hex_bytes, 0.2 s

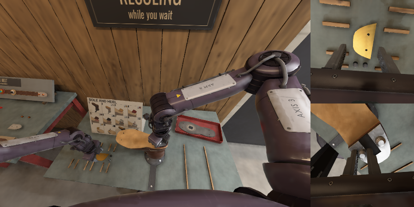R 23 530 216, 1 100 0, 64 -1 77, 17. L -380 749 217, 0 100 0, 9 0 100, 62. Base. Camera 800, 0 74 68, 100 0 0

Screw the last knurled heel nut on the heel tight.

8018027FB80580494AFFF800800800800800800707800800800
